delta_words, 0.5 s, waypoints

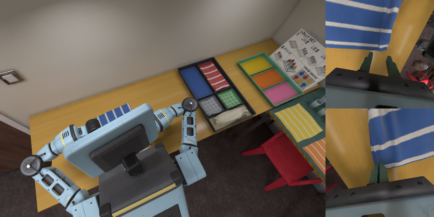R -67 1107 328, 0 100 0, -41 0 91, 2. L -304 1026 277, 8 98 -16, 40 -18 -90, 39. Base. Camera 1943, 4 89 46, 100 -4 0

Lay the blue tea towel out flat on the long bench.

R close 1 L left 5 up 34 near 20 tipaway 6 tipleft 3 close 1
